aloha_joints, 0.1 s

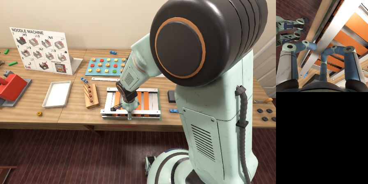R joints -38 28 124 -3 27 42, 308 254 62, -2 0 -100, 100 -1 -2, 17, tips 0 -24 134, 6 11 127, -7 11 128. Torso joints 321. Base. Head 0 57. Camera 38 210 696, 54 0 -84, 0 -100 0
[-0.671, 0.483, 2.157, -0.058, 0.463, 0.729, 0.12, 0.000, -0.024, 0.134, 0.006, 0.011, 0.127, -0.007, 0.011, 0.128, 0.321, 0.000, 0.000, 0.000, 0.001, 1.002]

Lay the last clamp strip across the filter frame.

[-0.668, 0.492, 2.155, -0.058, 0.457, 0.734, 0.01, 0.000, -0.002, 0.120, -0.006, -0.005, 0.111, 0.007, -0.004, 0.110, 0.321, 0.000, 0.000, 0.000, 0.002, 1.001]
